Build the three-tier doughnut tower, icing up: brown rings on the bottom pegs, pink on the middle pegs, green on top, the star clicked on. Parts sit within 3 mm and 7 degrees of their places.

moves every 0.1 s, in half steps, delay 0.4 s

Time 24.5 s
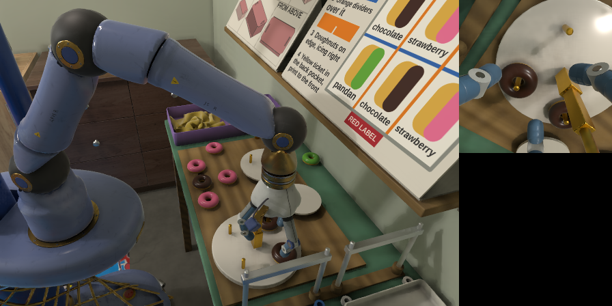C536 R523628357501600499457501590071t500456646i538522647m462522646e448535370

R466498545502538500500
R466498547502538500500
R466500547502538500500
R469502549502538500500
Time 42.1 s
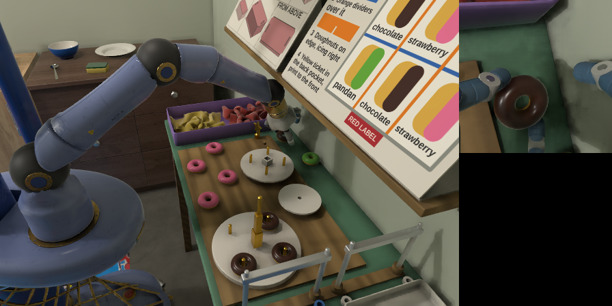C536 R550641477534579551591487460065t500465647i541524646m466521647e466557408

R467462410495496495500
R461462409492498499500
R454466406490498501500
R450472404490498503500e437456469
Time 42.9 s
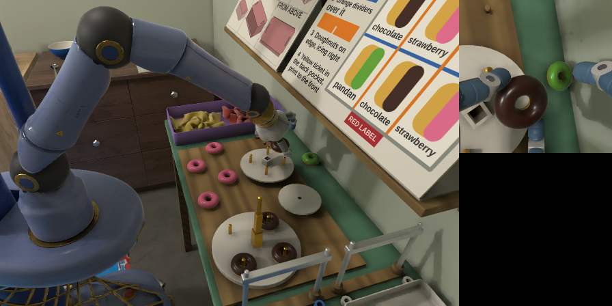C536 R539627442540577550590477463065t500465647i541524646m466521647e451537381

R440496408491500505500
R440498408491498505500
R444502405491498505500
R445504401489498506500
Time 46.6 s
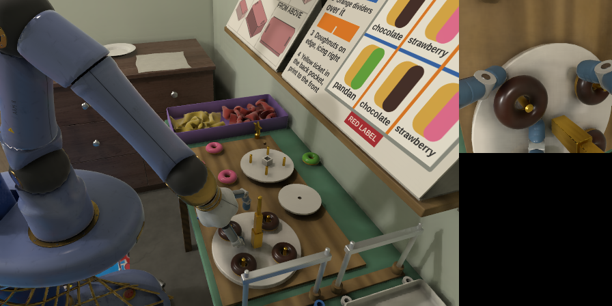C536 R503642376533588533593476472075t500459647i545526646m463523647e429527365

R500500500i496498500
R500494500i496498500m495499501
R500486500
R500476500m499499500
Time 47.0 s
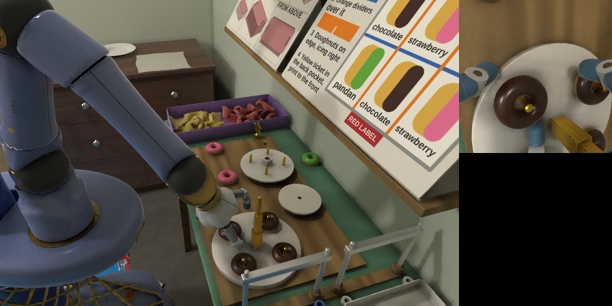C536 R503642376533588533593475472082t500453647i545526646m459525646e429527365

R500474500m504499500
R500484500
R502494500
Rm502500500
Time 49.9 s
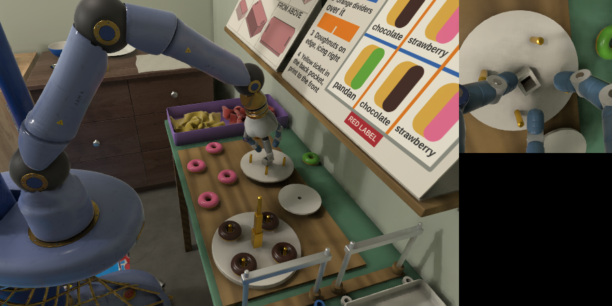C536 R529632438527594520590483459040t500472647i524514647m476514647e447535394

R505530503
R503526504500500498500
R502518502
R500510502
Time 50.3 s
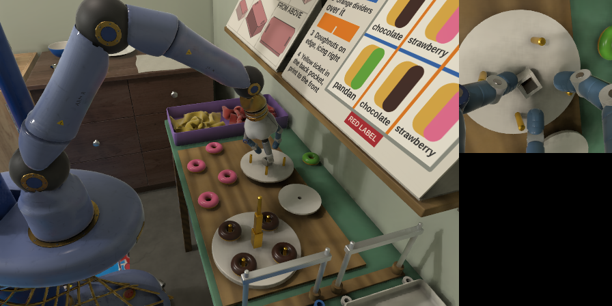C536 R530635438527594520589483459040t500472647i524514647m476514647e448536395

R500504500
hold
hold
Rt500505500i496497500m504497500
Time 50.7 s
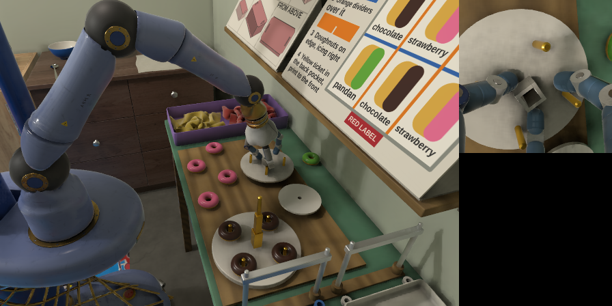C536 R530640439528594520589482458040t500472647i524514647m476514647e451538396

hold
Rt500505500i496497500m504497500
Rt500505500i496498500m504497500
Rt500505500i496498500m504498500
Rt500505500i496498500m504498500
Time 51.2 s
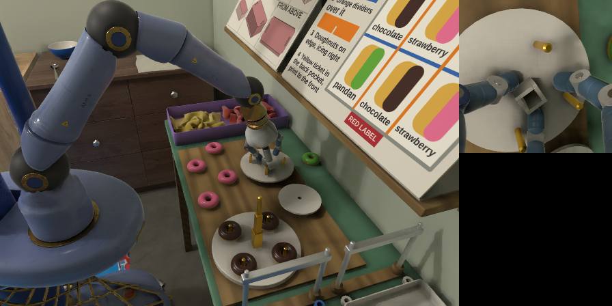C536 R530641439528594520589482458036t500475647i523513647m477513647e451538396

Rt500499500i495498500m501500500
Ri496498500
Ri496497500m500499499
Ri496497500
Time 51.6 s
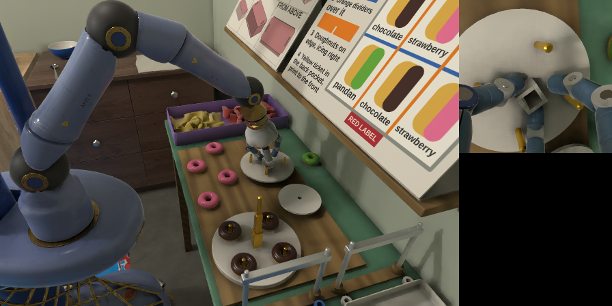C536 R530641439528594520589482458026t500480647i518510647m481511647e451538396

Ri495497500
Ri495497500
Rt500504498i496498497m505497498
Rt500509497i491495494m510494496
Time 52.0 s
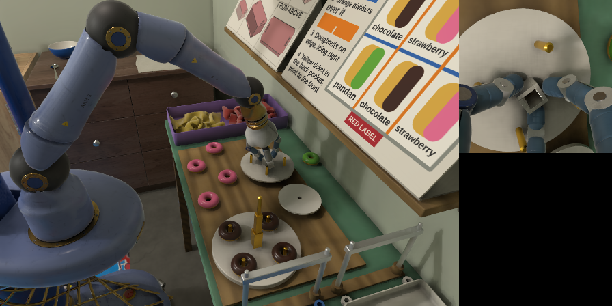C536 R530641438528594520589482458024t500478647i514508647m481511647e451538396

Rt500510496i490495493m512493495
Rt500511496i489494494m513492494
Rt500511495i488493492m514491492
Rt500512495
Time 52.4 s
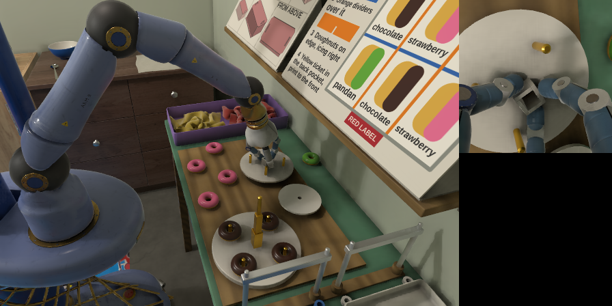C536 R530641439528594520589482458020t500479646i510506646m482511646e451538396

Ri487493492m515490492
hold
Rt500512494i487493492
Rt500513494m515489491
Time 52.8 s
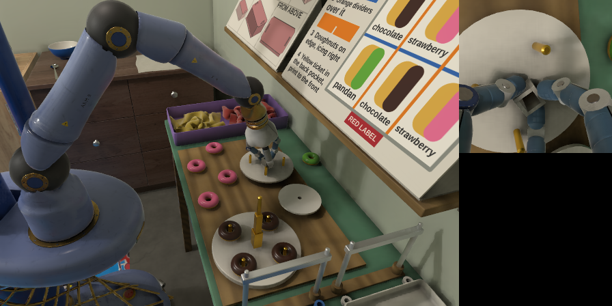C536 R530641439528594520589482458017t500481646i509505645m484510646e451538396

Rm516489491
R500494500t500513494i486492491m517489490
R500484500t500514494m517488490
R497470494
R496452484500502502500t500514493i486492491m518487489
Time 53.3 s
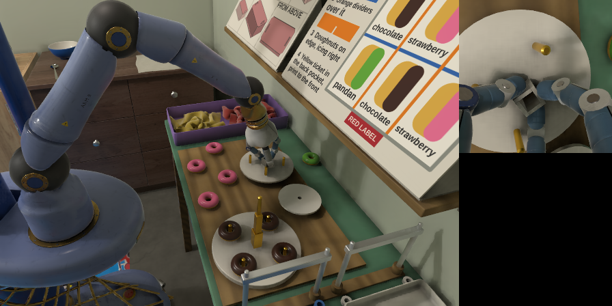C536 R530641439528594520589482458016t500481646i509505645m484510646e451538396

R493438467498506502500t500516492i485492490m519487488
R490430443497508505500i485491490m519486488
R485430425495510507500
R484430417493512507500i485492490
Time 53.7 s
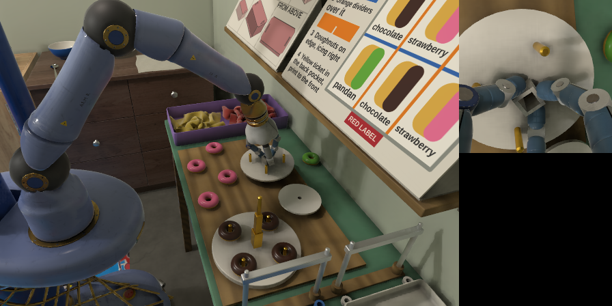C536 R530637438528594520589482458016t500481646i508505645m484511646e450537396

R486432413493514507500
R487434409495514507500
R487436407495512507500
R484436405493512507500
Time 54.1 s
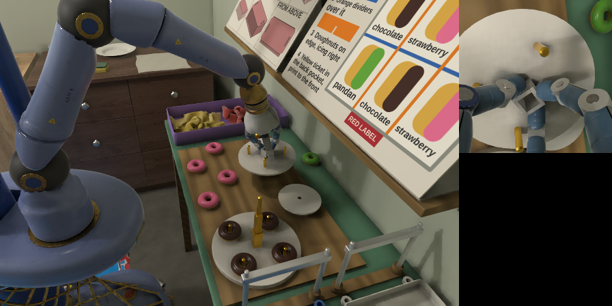C536 R528623427527595517587484454015t500481646i508504645m484510646e442531391

R484440403493514507500i486492491m519485487
R486448401495514507500
R485460397497514505500
R485476393499514504500
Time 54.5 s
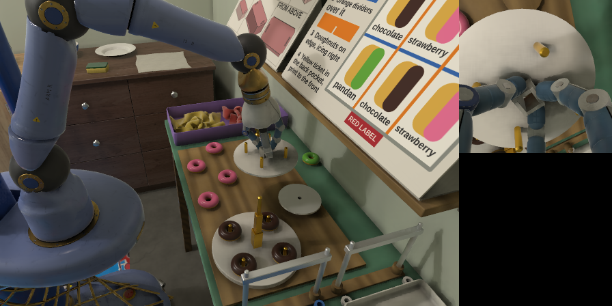C536 R525609408524597511583485446015t500481646i508504644m484510646e433527386

R486494401503514504500
R490510417503512504500i486493492
R492520441501508504500
R495524466500504502500
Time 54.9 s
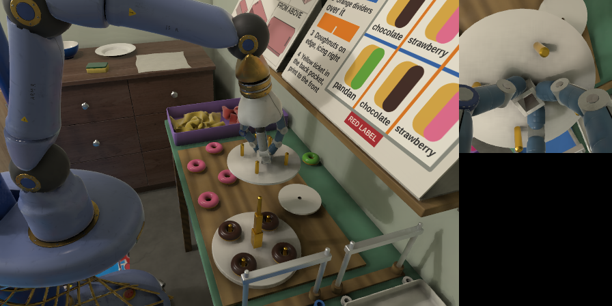C536 R522598386521598505578487439015t500481646i508504644m484510646e428525382

R498520484500502500500
hold
hold
hold
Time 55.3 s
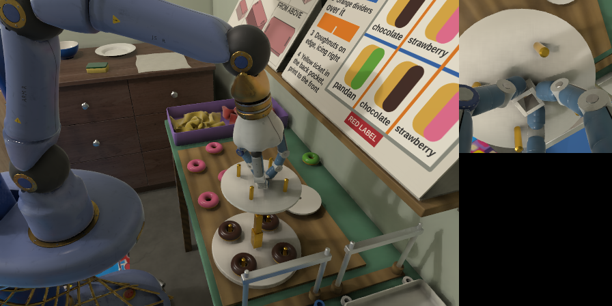C536 R519600369519598505573490432015t500481646i508504645m484510646e428525378

hold
R500510500500502498500t500517491i487494492m519484486
R498522500502502498500
R500534502502502498500
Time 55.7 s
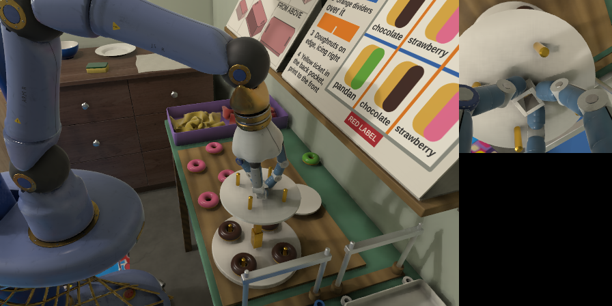C536 R519602367519598505572490432015t500481646i508504645m484510646e429525378

R500542500
R498546500
R498544500
R498534500
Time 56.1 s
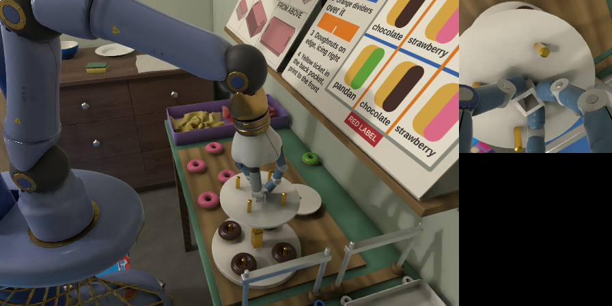C536 R519606367520598506571490431015t500481646i508504645m484510645e429525378

R500522498i488494493
R500510498
hold
hold
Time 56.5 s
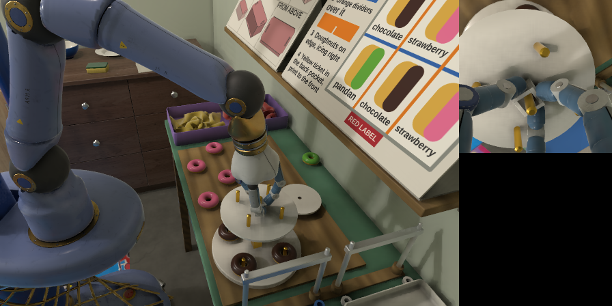C536 R519615367520598506571489430015t500481646i508504645m484510645e431526377

hold
hold
hold
R498498500i489494494m519483486
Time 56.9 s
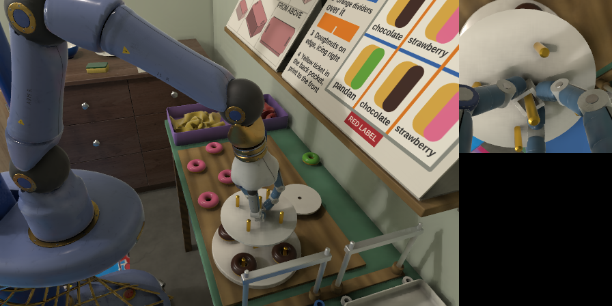C536 R519618367520598506571489430015t500481646i508504645m484510645e432526377

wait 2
R498510500
R500522500
R500538500500500502500
R498548498
R498544498500500502500
R498532500
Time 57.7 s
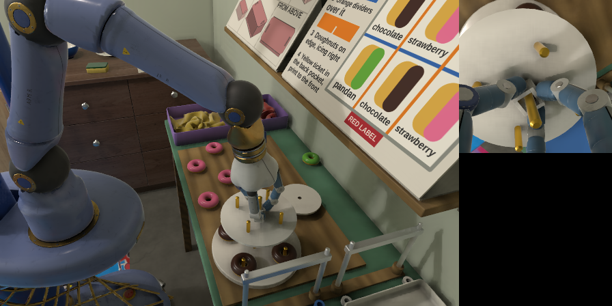C536 R519619367520598506571489430015t500481646i508504645m484510645e432526377

R498516500i488495494m518482486
hold
hold
hold
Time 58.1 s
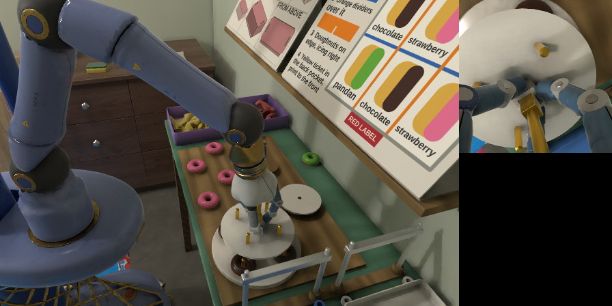C536 R519629367519598506571490430015t500481646i508504645m484510645e436528376

R498500500t500509496i494497497m510491494
Rt500500501i500499500m501500500
Rt500499500i501500500m499500500
Rt500498500i501501500m499500500
Rt500498499i501501499m498500499
Rt500497499i502501499m498500499
Rt500491500i513507500m491504500
Rt500486501i521512501m485507501
Rt500482501i523513501m483509501
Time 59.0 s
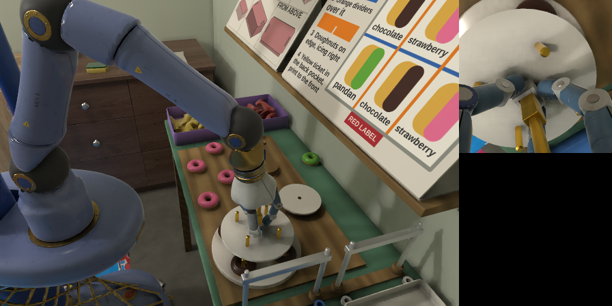C536 R519630367519598506571490430020t500479646i510506646m483512646e437529376

Rt500484501i519511501m485508501
Rt500490500m491505500
Rt500496500m496502500
Rm499500500
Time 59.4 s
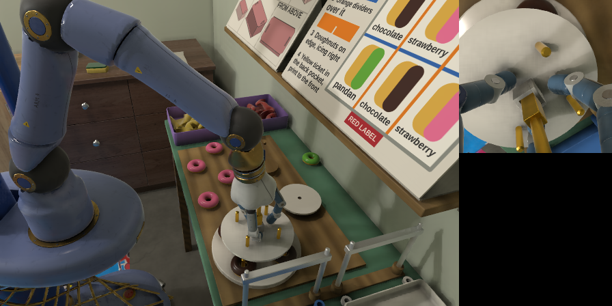C536 R518630367519598506571490430044t500468646i523513646m473516646e437529376

hold
R500494500
R502486500
R500472500
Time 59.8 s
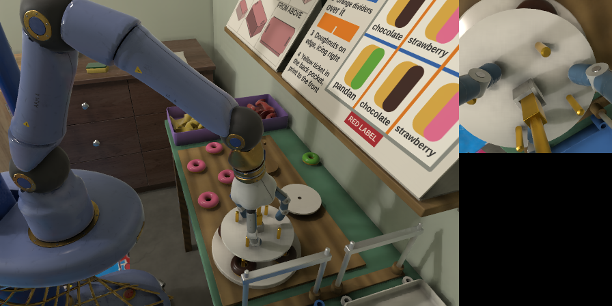C536 R518630367519598506571490430072t500456647i538522647m462522646e437529376

R496458501
R483456510498500502500
R465464525499500504500
R450480548499500506500
R441494571499502506500
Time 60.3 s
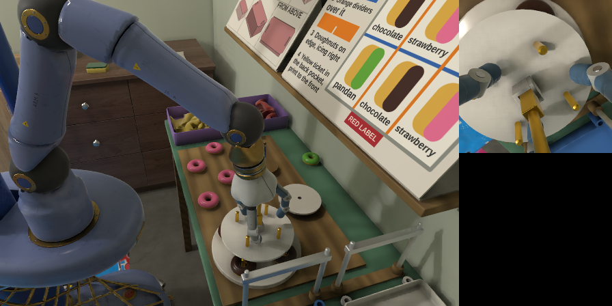C536 R519627367519598506571490430072t500456647i538522647m462522646e436528376

R442506587497502507500
R443512595497500508500
R449514596497498508500
R451518596499498508500
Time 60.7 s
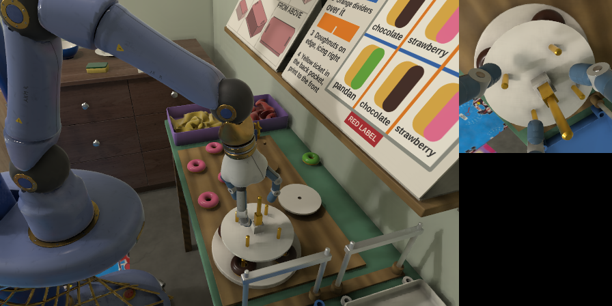C536 R512620372517598505571491430072t500456647i538522647m462522646e428525379

R453520598499500508500
R453522598499500508500
R453524598499498508500
R453524598499498508500
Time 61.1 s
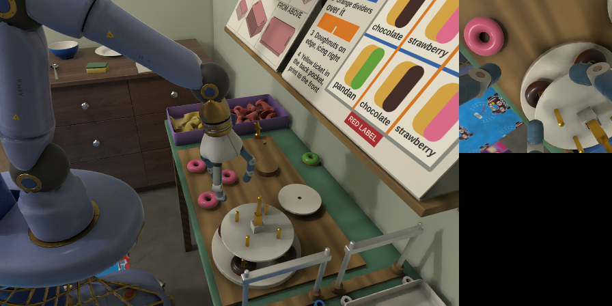C536 R499622392512599502571493430072t500456647i538522647m462522646e420522383

R455526595499500508500
R457530593499500508500
R463534582
R469538567501498504500
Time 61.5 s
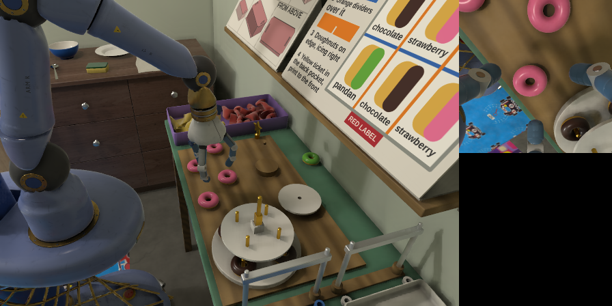C536 R489627413507600501572496431072t500456647i538522647m462522646e419522387

R478538544501498504500
R489534524
R495522509
R498508502
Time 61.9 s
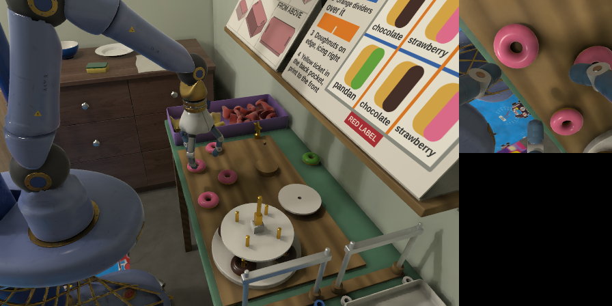C536 R480633433502600499572498431072t500456647i538522647m462522646e424524393

hold
hold
hold
hold
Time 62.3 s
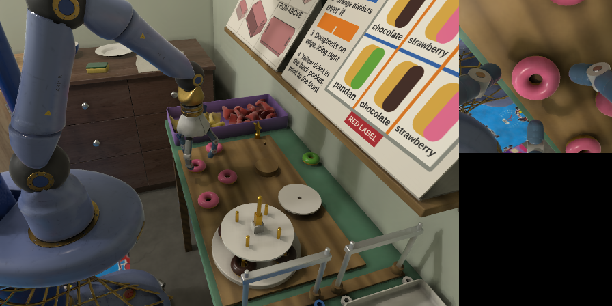C536 R476640439500600499573499432072t500456647i538522647m462522646e429526397

R500516498
R500532498500502500500
R502536500
R500530500
R500516498
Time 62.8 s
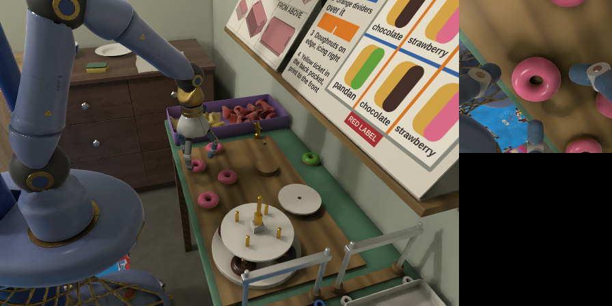C536 R476641439500600499573499432072t500456647i538522647m462522646e429526397

hold
hold
hold
Rt500503500i497499500m502499500
